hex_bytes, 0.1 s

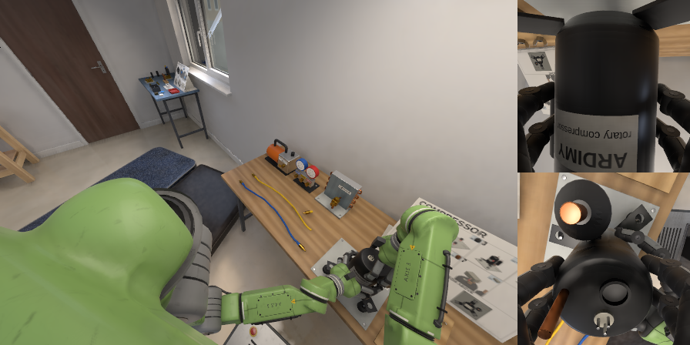R 384 615 196, 0 100 -1, -54 -1 -84, 73, tips 19 -45 147, 18 44 147, -18 50 147, -18 -52 147. L 373 686 199, 87 34 35, -37 0 93, 88, tips 19 53 147, 18 -51 147, -18 -50 147, -18 53 147. Base. Camera 818, 0 70 72, 100 0 0

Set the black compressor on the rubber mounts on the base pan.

7E880082E8008008008A980080080080080080080080080080080080082F81D8078008008006B1800800800800800800800800800800800800800800800
